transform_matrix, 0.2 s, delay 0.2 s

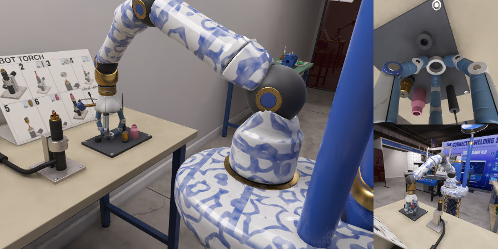R 616 -132 26, 0 -1 -100, 52 -85 1, 29, tips 0 -22 147, 20 12 147, -20 11 147. Camera -16 543 450, 40 -83 -38, -88 -46 7
matrix: 0.852 0.523 0.005 0.616 0.523 -0.852 -0.011 -0.132 -0.002 0.012 -1.000 0.026; gripper: 0.029; thumb: 0.000 -0.022 0.147; index: 0.020 0.012 0.147; middle: -0.020 0.011 0.147

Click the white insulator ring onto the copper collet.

gripper: 0.011; thumb: 0.000 -0.006 0.139; index: 0.000 -0.001 0.135; middle: 0.001 0.000 0.135
